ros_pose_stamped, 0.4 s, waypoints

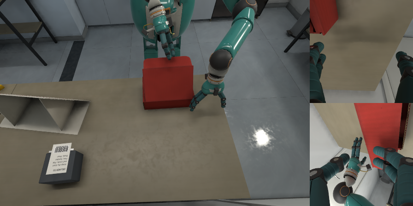R 481 -1 1045, 58 27 -77, -81 21 -54, 42, tips 0 -30 145, 12 29 147, -12 29 147. L 641 168 872, 25 0 -97, -1 100 0, 126, tips 0 73 146, 12 -74 147, -12 -74 146. Base. Camera 981 -67 1491, -51 -1 -86, 4 100 -4
right_pose: {position: {x: 0.4812, y: -0.0015, z: 1.0447}, orientation: {x: -0.621, y: 0.706, z: -0.096, w: 0.327}}
right_gripper: {position: 0.0420}
right_thumb: {thumb_x: 0.0000, thumb_y: -0.0301, thumb_z: 0.1454}
right_index: {index_x: 0.0115, index_y: 0.0289, index_z: 0.1469}
right_middle: {middle_x: -0.0115, middle_y: 0.0290, middle_z: 0.1467}
left_pose: {position: {x: 0.6413, y: 0.1677, z: 0.8719}, orientation: {x: -0.003, y: 0.992, z: 0.002, w: 0.124}}
left_gripper: {position: 0.1261}
left_thumb: {thumb_x: 0.0000, thumb_y: 0.0732, thumb_z: 0.1459}
left_index: {index_x: 0.0115, index_y: -0.0737, index_z: 0.1465}
left_middle: {middle_x: -0.0115, middle_y: -0.0743, middle_z: 0.1462}
base: {forward: 0.0000, left: 0.0000, turn_left: 0.000}

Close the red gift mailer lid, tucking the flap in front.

right_pose: {position: {x: 0.4732, y: 0.0662, z: 1.0395}, orientation: {x: -0.700, y: 0.663, z: -0.098, w: 0.245}}
right_gripper: {position: 0.0424}
right_thumb: {thumb_x: 0.0000, thumb_y: -0.0304, thumb_z: 0.1454}
right_index: {index_x: 0.0115, index_y: 0.0290, index_z: 0.1469}
right_middle: {middle_x: -0.0115, middle_y: 0.0292, middle_z: 0.1466}
left_pose: {position: {x: 0.6418, y: 0.1435, z: 0.8698}, orientation: {x: -0.004, y: 0.995, z: 0.000, w: 0.103}}
left_gripper: {position: 0.1260}
left_thumb: {thumb_x: 0.0000, thumb_y: 0.0749, thumb_z: 0.1458}
left_index: {index_x: 0.0115, index_y: -0.0741, index_z: 0.1464}
left_middle: {middle_x: -0.0115, middle_y: -0.0744, middle_z: 0.1462}
base: {forward: 0.0002, left: -0.0001, turn_left: 0.000}
